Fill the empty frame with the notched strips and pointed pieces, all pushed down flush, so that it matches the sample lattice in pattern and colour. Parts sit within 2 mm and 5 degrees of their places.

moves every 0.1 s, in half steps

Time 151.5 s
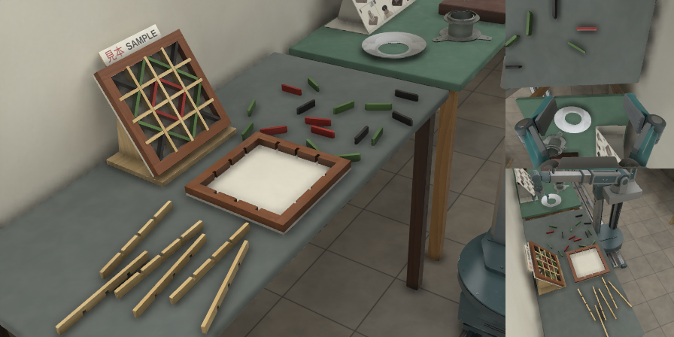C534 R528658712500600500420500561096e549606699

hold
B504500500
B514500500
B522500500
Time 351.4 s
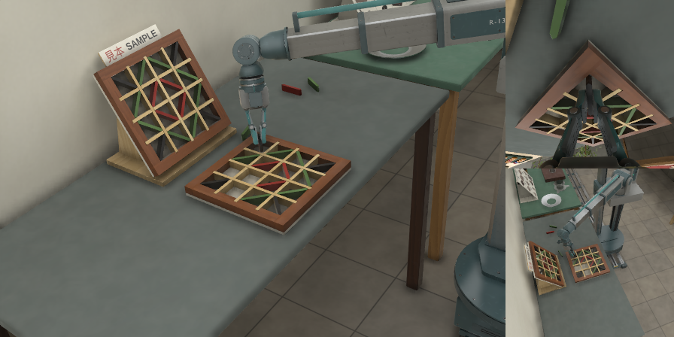C534 R489716606504596471599500514007e511658620

R500506500513500502500
R499514497516500501500
R499522497513500502500
R498528499
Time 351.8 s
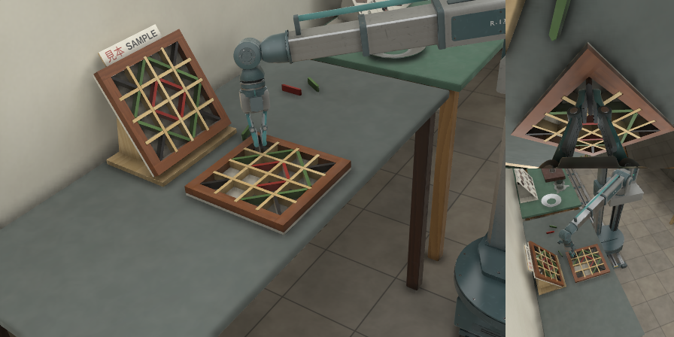C534 R489718606503598479599500514007e511659617

R498526499
hold
hold
hold
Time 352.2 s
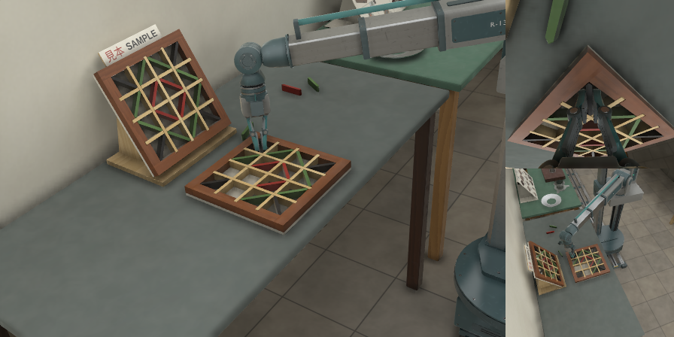C534 R489720606503598479599500514007e511661616

hold
R500504500500500500514
R500504500500500500509
hold
R500500500
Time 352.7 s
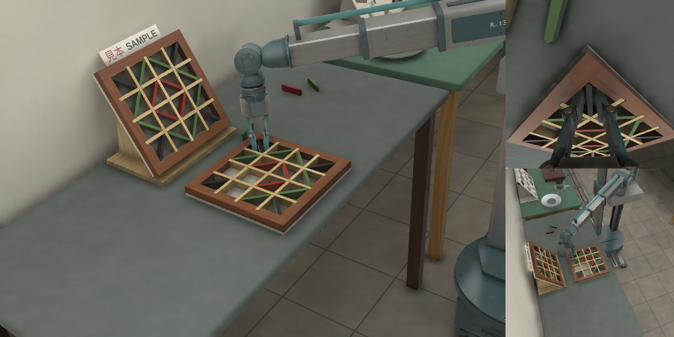C534 R489721606503598479599500514020e512662616

R499496502
R500476500
R501454503502498501508
R509442526502494501500
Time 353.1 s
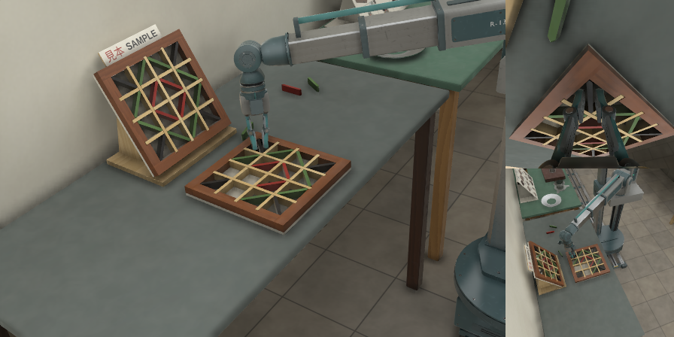C534 R489718606503598480599500514016e512659616

R518442556504488501500
R529454600506480502500
R535468629509472501500
R542484648511464502500
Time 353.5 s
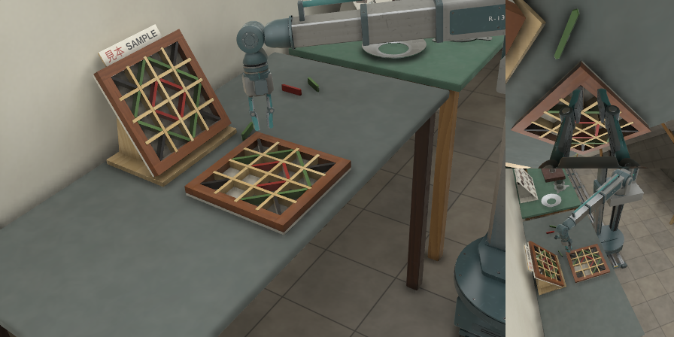C534 R492710619504598483597500523024e515652626

R544496654511460502500
R544502659511456505500
R542504662511454505500
R544504661513454506500
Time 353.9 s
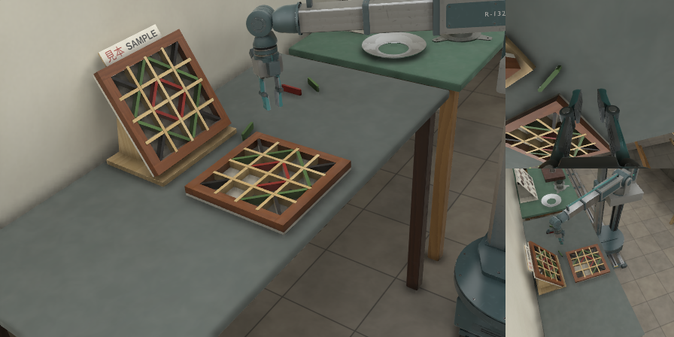C534 R499709644505599489589501545024e521651644

R547504658513454506500
R547504654512456508500
R546504648510460507500
R543510639508466506500
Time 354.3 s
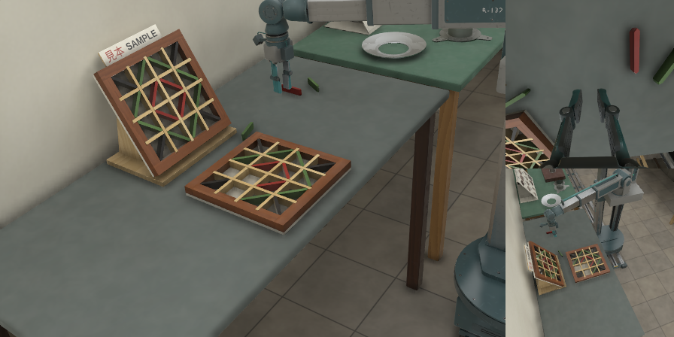C534 R507710670502600496575501566024e529651663

R538514625507472505500
R530522598505480503500
R522524571505486503500
R512520540
